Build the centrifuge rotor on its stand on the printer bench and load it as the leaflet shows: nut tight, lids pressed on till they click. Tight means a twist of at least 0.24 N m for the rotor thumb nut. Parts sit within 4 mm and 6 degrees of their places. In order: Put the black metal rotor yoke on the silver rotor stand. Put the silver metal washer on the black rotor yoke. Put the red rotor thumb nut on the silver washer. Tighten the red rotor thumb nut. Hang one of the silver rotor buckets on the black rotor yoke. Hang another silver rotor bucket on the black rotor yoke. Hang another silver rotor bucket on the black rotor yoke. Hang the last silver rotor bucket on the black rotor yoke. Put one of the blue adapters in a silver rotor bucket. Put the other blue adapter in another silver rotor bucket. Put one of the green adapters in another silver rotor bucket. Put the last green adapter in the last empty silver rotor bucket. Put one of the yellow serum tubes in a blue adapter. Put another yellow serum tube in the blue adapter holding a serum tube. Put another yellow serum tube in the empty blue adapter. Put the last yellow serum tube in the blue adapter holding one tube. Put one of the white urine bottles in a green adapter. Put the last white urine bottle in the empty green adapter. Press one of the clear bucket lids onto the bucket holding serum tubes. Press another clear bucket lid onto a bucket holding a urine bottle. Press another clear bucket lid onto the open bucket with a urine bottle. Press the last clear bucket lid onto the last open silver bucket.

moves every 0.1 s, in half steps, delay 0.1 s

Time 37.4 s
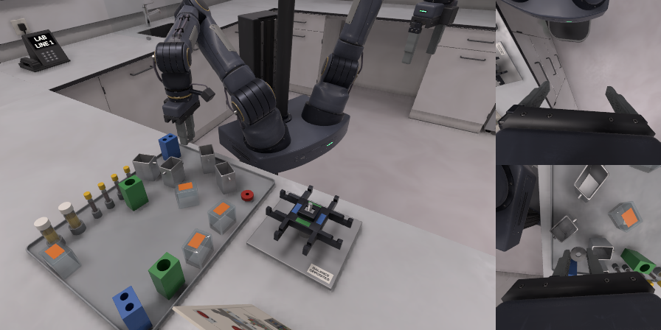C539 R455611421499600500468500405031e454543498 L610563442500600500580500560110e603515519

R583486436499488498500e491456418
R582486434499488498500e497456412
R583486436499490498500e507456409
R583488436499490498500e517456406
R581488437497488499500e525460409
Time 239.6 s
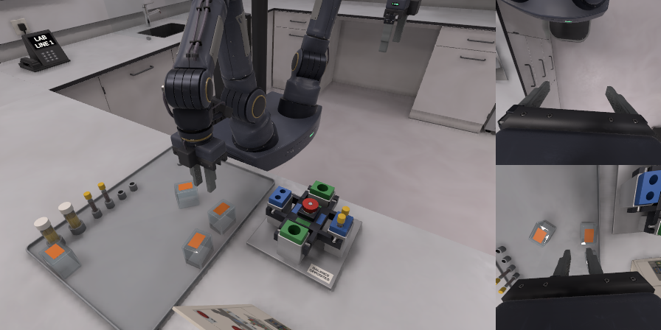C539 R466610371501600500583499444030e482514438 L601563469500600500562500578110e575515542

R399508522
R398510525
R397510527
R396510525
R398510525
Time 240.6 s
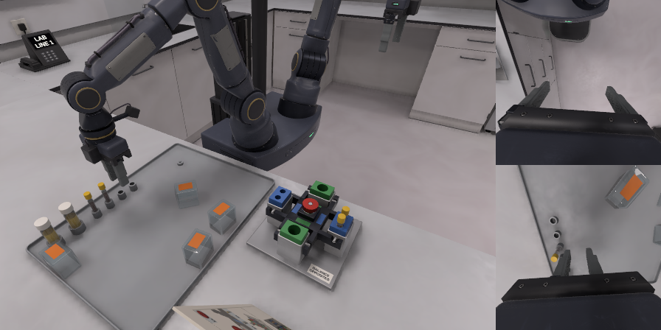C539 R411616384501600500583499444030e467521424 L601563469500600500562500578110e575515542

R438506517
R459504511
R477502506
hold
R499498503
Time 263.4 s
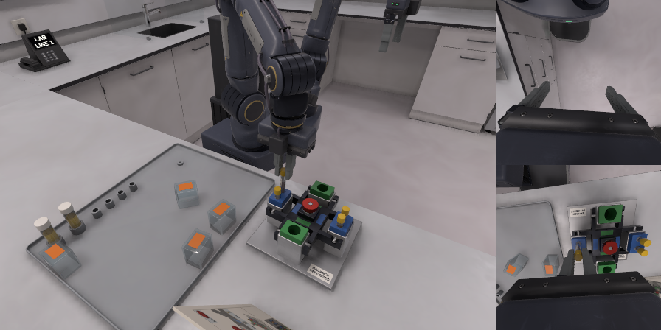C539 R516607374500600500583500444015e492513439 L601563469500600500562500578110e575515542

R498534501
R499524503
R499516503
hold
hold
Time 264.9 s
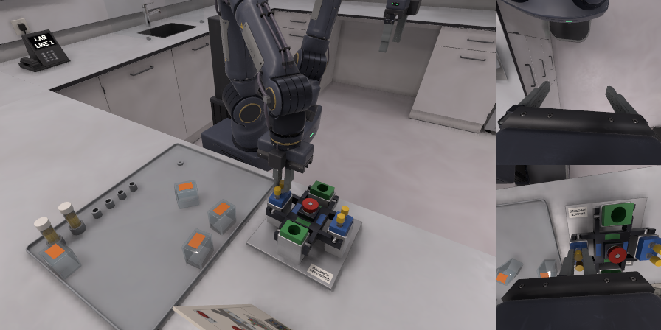C539 R516615374500600500583500444015e491514435 L601563469500600500562500578110e575515542

hold
hold
hold
R498490501
R498472501
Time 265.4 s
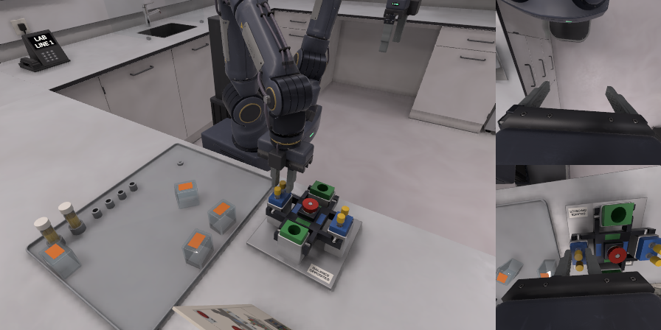C539 R516615374500600500583500444027e491514435 L601563469500600500562500578110e575515542

R492450501498500501516
R478432499
R456438495500500500500
R427458488
R407484485
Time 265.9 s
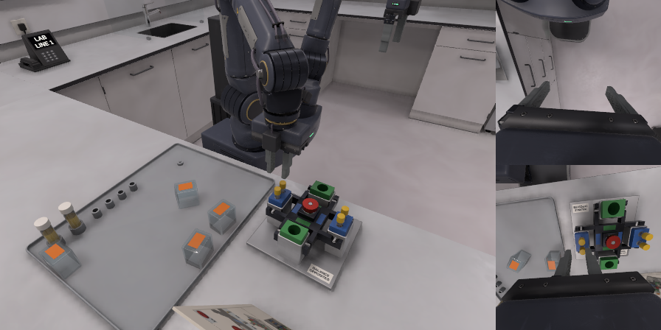C539 R509601372500600499583499444038e491512443 L601563469500600500562500578110e575515542

R399502486
R395510486e494502485
R392512484
R392512484
R393512486
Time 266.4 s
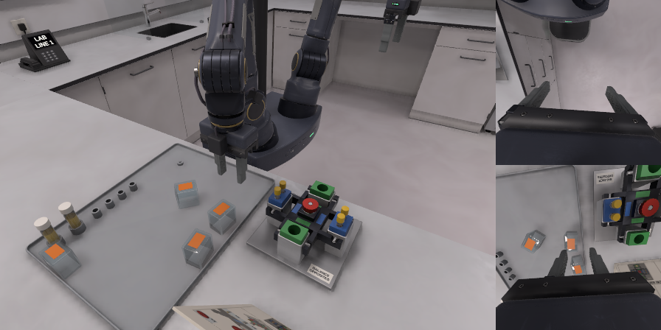C539 R481602368501600500583499444043e487513439 L601563469500600500562500578110e575515542

R393512486
R393512486
R394512484
R394512484
R395512486
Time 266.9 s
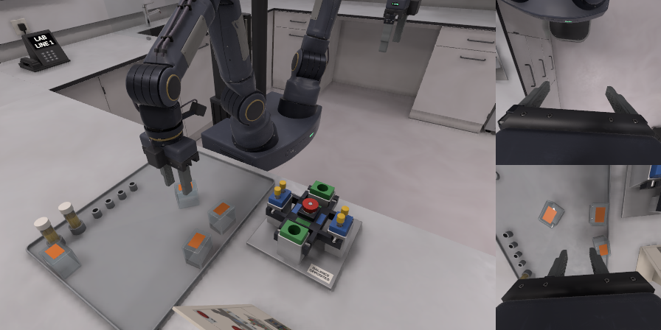C539 R452606363501600500583499444043e476517430 L601563469500600500562500578110e575515542

R399510486
R394512484
R398512484
R394512484
R396510485
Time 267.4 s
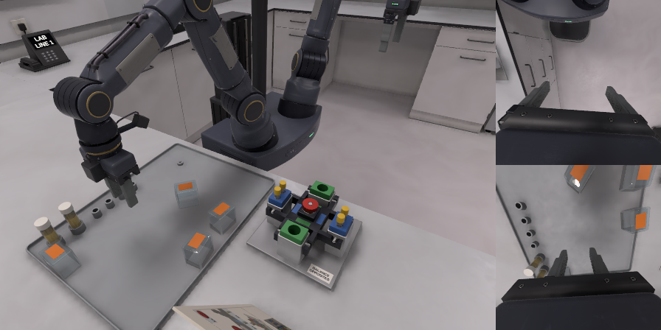C539 R426609359500600500583500444043e463523422 L601563469500600500562500578110e575515542

R395512486
R396512485
R396512485
R396512485
R403510487
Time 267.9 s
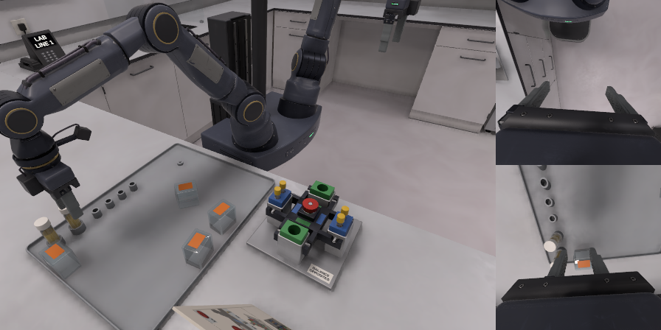C539 R397613355501600500583499444043e446537414 L601563469500600500562500578110e575515542

R416508486
R433506491
R456506495
R475502496
R491500499
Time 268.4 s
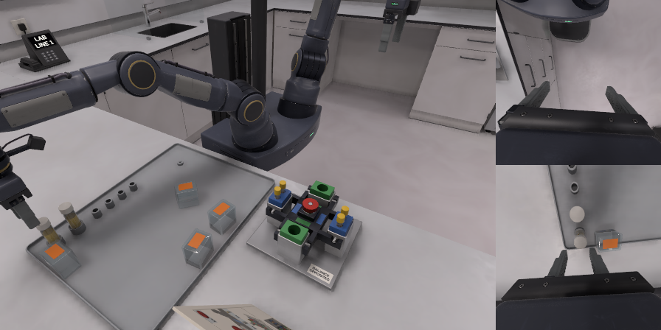C539 R377615352501600500583499444043e433557406 L601563469500600500562500578110e575515542

R499498503
hold
hold
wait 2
R502496499
hold
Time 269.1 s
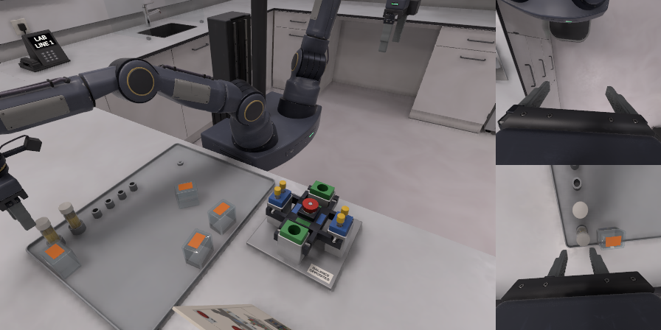C539 R375616351500600500583500444043e433559405 L601563469500600500562500578110e575515542

R503498501
hold
hold
hold
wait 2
R512502508
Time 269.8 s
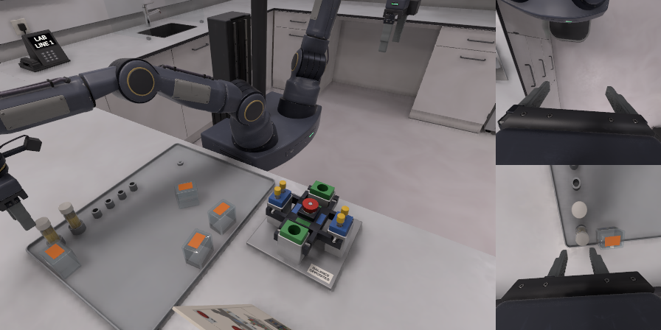C539 R376615351500600500583500444043e433559405 L601563469500600500562500578110e575515542

R523504517
R526502518
R523504515
R514518508
R506530504e494502507
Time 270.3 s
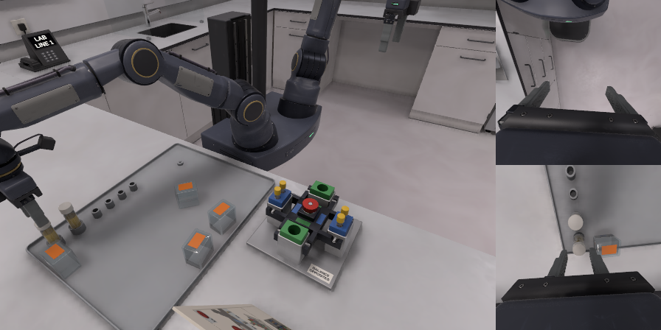C539 R381617354500600500583500444043e436550409 L601563469500600500562500578110e575515542

R501530502
R499522503
R501510502
hold
hold
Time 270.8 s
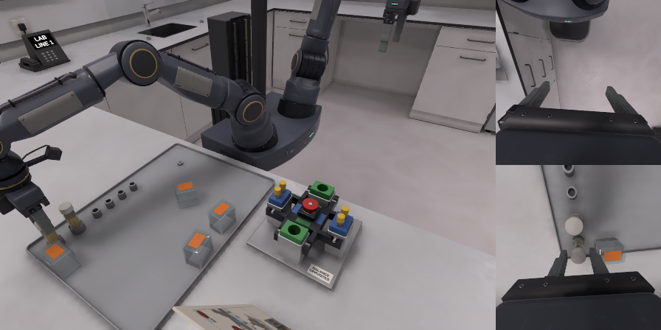C539 R381624354500600500583500444043e435551410 L601563469500600500562500578110e575515542

R499498503500500500494
hold
R501498502
hold
R501498502500500500494
hold
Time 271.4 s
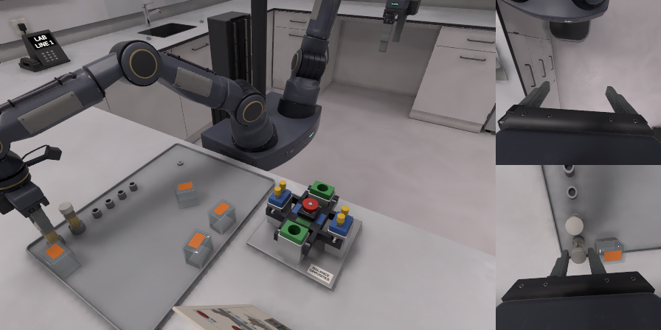C539 R381623354500600500583500444037e435551410 L601563469500600500562500578110e575515542

R501498502500500500494
hold
R501498504500500500494
hold
R501494502500500500494
R503478501
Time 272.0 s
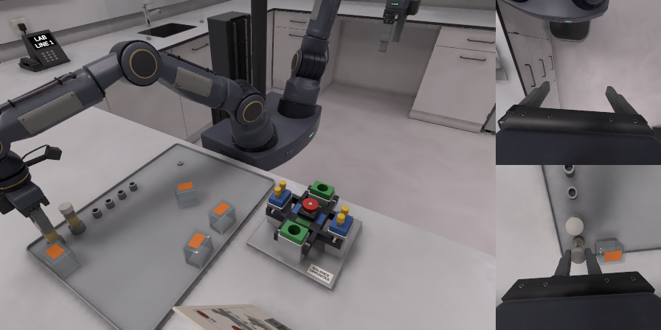C539 R381623354500600500583500444027e435551410 L601563469500600500562500578110e575515542

R503460501
R503436501
R503422503
R505430502
R507452502
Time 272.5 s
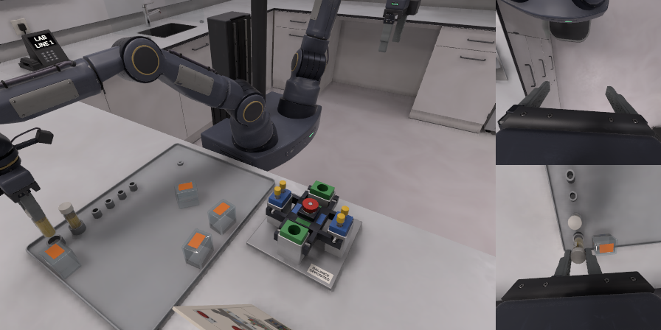C539 R381609354500600500583500444027e437549410 L601563469500600500562500578110e575515542

R507476502
hold
R501498502
hold
hold
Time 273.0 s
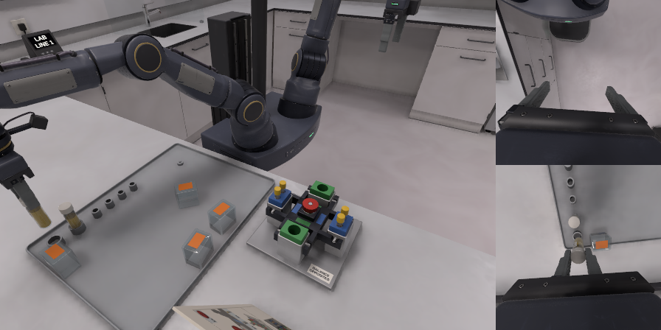C539 R382605354500600500583500444027e437548410 L601563469500600500562500578110e575515542

R510480503
R524462506
R546448509
R569448513
R589458516
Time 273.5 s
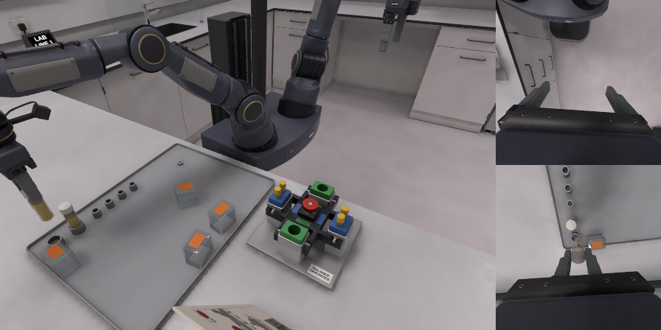C539 R387598355500600500583500444027e441542412 L601563469500600500562500578110e575515542

R599476519
R604486517
R607488518
R604488517
R606488516
